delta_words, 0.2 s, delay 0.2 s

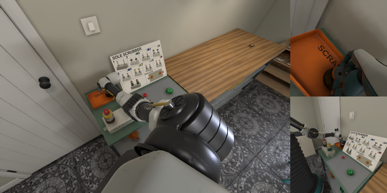R -285 720 597, 0 100 0, -77 0 64, 19, tips 17 24 106, 17 71 107, 6 44 65, -10 40 58, -21 40 52. Base. Head -57 52. Camera 750, 0 79 61, 100 0 0

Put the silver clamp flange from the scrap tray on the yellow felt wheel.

R right 35 up 56 near 35 cw 8 close 15t500506499i501493498m500501498r499500500l500501499 B500500500 E501500
